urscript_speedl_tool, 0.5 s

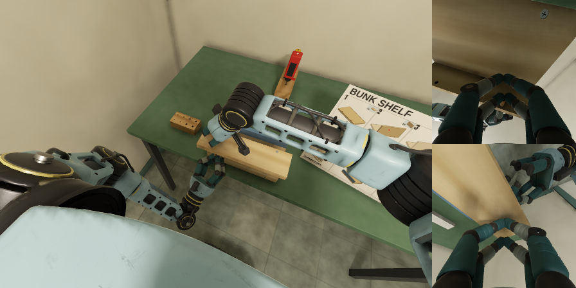R -1 470 343, -25 91 34, -80 0 -59, 0, tips 18 -4 129, 19 5 131, -19 5 130, -19 -4 130. L 3 566 313, 51 -46 73, -78 13 62, 0, tips 18 6 132, 19 -8 132, -19 -7 131, -19 9 131. Base. Head 27 56. Camera 670, 0 83 55, 100 0 0

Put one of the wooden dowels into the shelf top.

speedl(in_tool([0.000, 0.000, 0.000, 0.00, 0.00, 0.00]), a=5) # right
rq_move(255) # right
set_thumb([0.000, 0.000, 0.000]) # right
set_index([0.000, 0.000, 0.000]) # right
set_middle([0.000, 0.000, 0.000]) # right
set_ring([0.000, 0.000, 0.000]) # right
speedl(in_tool([-0.017, -0.003, 0.010, 0.00, 0.00, 0.00]), a=5) # left
rq_move(255) # left
set_thumb([0.000, -0.055, -0.040]) # left
set_index([0.000, 0.074, -0.066]) # left
set_middle([0.000, 0.077, -0.064]) # left
set_ring([0.000, -0.075, -0.064]) # left
set_base([0.000, 0.000, 0.000])
set_head([0.00, 0.00])
